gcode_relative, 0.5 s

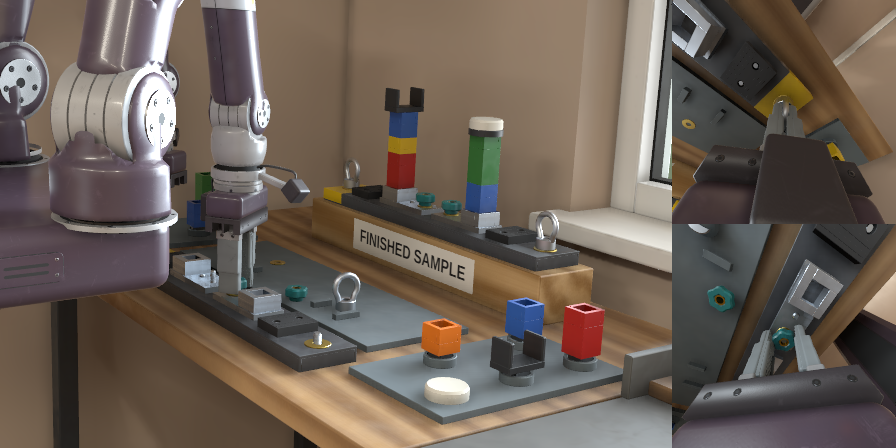R 304 -17 47, 0 0 -100, -79 -61 0, 31. L 308 251 58, 0 0 -100, -57 82 0, 8. Base. Camera -398 -1258 448, 56 80 -22, 83 -56 4

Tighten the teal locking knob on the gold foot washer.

T1 G91 G1 X0.1 Y0.1 Z-0.2 A-0.2 B-0.1 C-55.5 S0.0
T2 G91 G1 X-0.1 Y0.4 Z-0.3 A0.0 B-0.1 C-0.1 S55.8
